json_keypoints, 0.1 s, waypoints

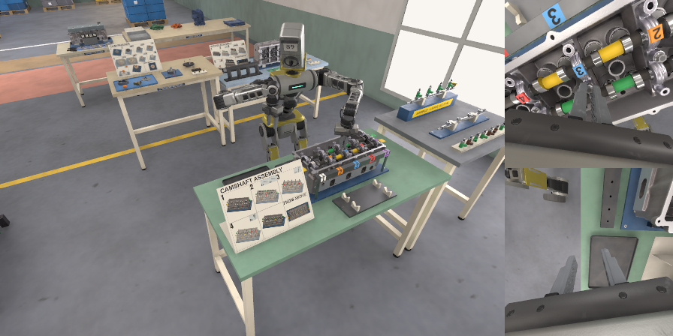R 327 -267 264, 0 0 -100, 94 35 0, 40. L 560 40 188, 0 0 -100, -56 -83 0, 9. Base. Camera 1554 -849 1042, -73 27 -62, 37 93 -3
{"right": {"points": [327.4, -266.7, 383.6, 299.3, -277.6, 263.6, 355.3, -256.4, 263.5]}, "left": {"points": [560.4, 40.2, 308.1, 552.2, 28.0, 188.2, 568.1, 51.9, 188.1]}, "base": [0.0, 0.0, 0.000]}

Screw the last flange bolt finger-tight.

{"right": {"points": [327.9, -267.3, 383.7, 299.4, -277.5, 263.8, 355.5, -256.7, 263.6]}, "left": {"points": [560.2, 41.1, 309.5, 554.6, 32.5, 189.5, 565.6, 49.1, 189.5]}}
